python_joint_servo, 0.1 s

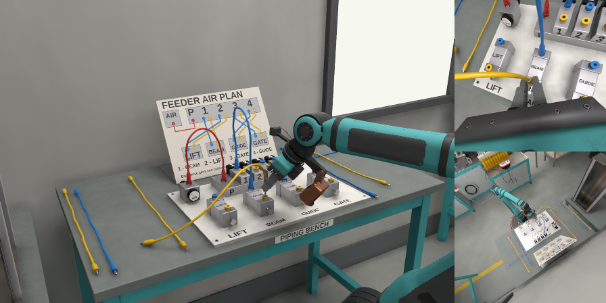R joints -30 -43 135 8 54 167, 310 173 105, 44 38 -81, 65 -76 -1, 12. Camera -724 596 623, 90 -27 -35, -29 -96 -3
arm.servo_j([-0.524, -0.753, 2.348, 0.138, 0.942, 2.915])
arm.gripper.move(0.012)

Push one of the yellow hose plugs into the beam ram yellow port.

arm.servo_j([-0.529, -0.749, 2.365, 0.131, 0.931, 2.919])
arm.gripper.move(0.000)
